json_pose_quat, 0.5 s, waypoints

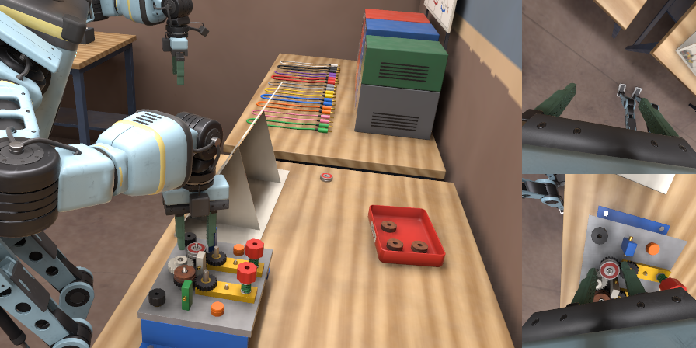R 355 -390 119, 0 0 -100, 100 4 0, 43. L 412 381 208, 0 0 -100, 0 -100 0, 110. Base. Camera 243 -1173 654, 25 86 -45, 97 -25 6
{"right": {"position": [0.355, -0.390, 0.119], "rotation": [0.000, 0.692, 0.722, 0.000], "gripper": 0.043}, "left": {"position": [0.412, 0.381, 0.208], "rotation": [0.000, 1.000, 0.000, 0.000], "gripper": 0.110}, "base": [0.000, 0.000, 0.000]}

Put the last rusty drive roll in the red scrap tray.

{"right": {"position": [0.334, -0.435, 0.157], "rotation": [0.000, 0.859, 0.512, 0.000]}, "left": {"position": [0.412, 0.382, 0.208]}, "base": [0.001, 0.000, 0.000]}
